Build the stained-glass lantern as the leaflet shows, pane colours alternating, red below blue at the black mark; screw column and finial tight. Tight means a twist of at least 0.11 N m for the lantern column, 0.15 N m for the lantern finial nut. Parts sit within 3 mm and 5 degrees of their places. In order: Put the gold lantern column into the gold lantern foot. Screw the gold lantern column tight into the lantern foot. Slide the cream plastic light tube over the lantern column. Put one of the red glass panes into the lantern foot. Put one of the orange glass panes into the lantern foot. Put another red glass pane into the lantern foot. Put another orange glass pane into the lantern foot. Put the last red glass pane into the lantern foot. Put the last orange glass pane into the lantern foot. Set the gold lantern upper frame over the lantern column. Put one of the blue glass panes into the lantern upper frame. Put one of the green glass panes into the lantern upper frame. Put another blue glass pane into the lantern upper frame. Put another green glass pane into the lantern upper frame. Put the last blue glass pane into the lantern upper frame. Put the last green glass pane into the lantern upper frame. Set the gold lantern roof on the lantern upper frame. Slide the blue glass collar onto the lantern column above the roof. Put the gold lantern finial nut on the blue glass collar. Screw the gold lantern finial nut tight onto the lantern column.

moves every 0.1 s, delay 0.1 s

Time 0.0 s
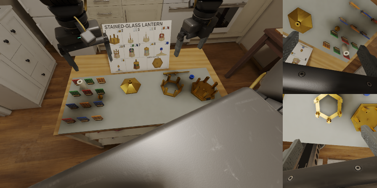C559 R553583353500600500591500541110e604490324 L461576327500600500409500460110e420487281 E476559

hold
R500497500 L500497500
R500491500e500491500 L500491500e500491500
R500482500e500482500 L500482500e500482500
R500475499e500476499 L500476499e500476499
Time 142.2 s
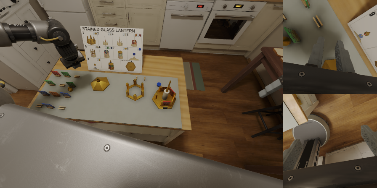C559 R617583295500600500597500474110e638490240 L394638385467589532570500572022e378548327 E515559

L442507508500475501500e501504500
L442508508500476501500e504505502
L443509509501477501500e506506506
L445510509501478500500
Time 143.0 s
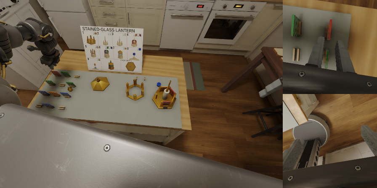C559 R617583295500600500597500474110e638490240 L349647392454589506515500599022e387558334 E515559

L485512504501494501500
L495507502
hold
hold
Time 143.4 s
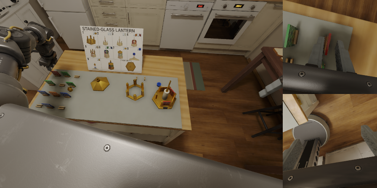C559 R617583295500600500597500474110e638490240 L345650393453588505509500600022e392564336 E515559

hold
hold
hold
L501509500
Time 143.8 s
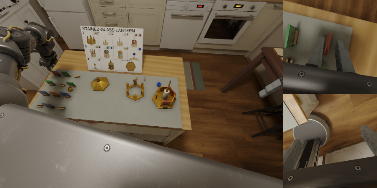C559 R617583295500600500597500474110e638490240 L345650393453588505510500600022e392564336 E515559

L501517500
L501522500
L500520500
L500515500
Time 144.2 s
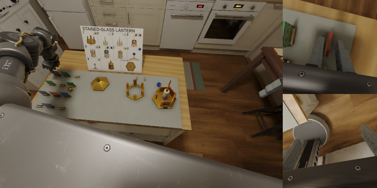C559 R617583295500600500597500474110e638490240 L345659393453588505510500600022e397571337 E515559

L500508500
L500503500
hold
hold
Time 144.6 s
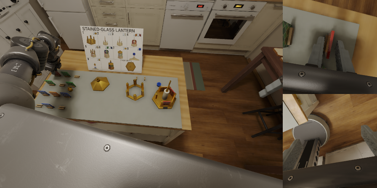C559 R617583295500600500597500474110e638490240 L345660393453588505510500600022e399574338 E515559

L500500500499500500478
hold
L501500500500500500500
hold
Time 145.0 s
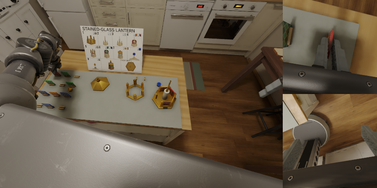C559 R617583295500600500597500474110e638490240 L345660393453588504510500600004e401575338 E515559

hold
hold
hold
hold
L500491500
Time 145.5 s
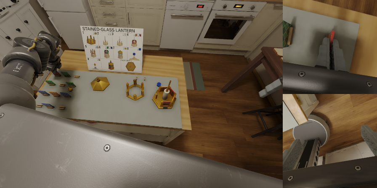C559 R617583295500600500597500474110e638490240 L346660393453588504510500600004e400575338 E515559

L501483499
L506480496500502500500
L516484491500504499500
L530486486500507499500
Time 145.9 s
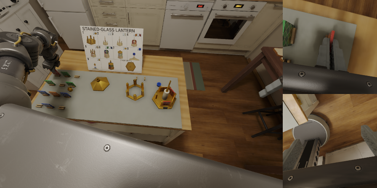C559 R617583295500600500597500474110e638490240 L347655392453588505512500599004e389564334 E515559

L541487482500510500500
L549488480500513500500
L551489479499514500500
L553491480499515500500
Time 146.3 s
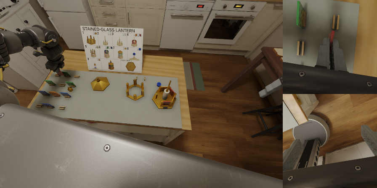C559 R617583295500600500597500474110e638490240 L365649385455588513527499596004e378556327 E515559

L554492481499516499500
L555493481499517499500e500492501
L554494482499518500500e507491507
L556494483499519500500e513489512
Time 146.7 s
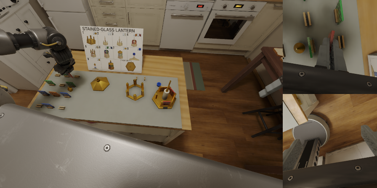C559 R617583295500600500597500474110e638490240 L389645376460588524551500586004e378553326 E515559

L557494483499519500500e517489516
L556494484499519500500e520492518
L556495484499520500500e525491520
L556495485499520500500e532488523
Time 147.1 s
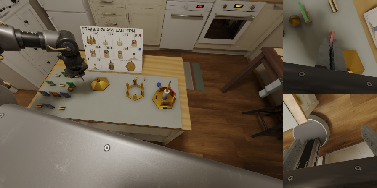C559 R617583295500600500597500474110e638490240 L410643370467588533571500571004e385549333 E515559

L558495486500521500500e537487523
L557495486500521500500e541486523
L558494486499521500500e543487521
L558494487499520500500e544491519
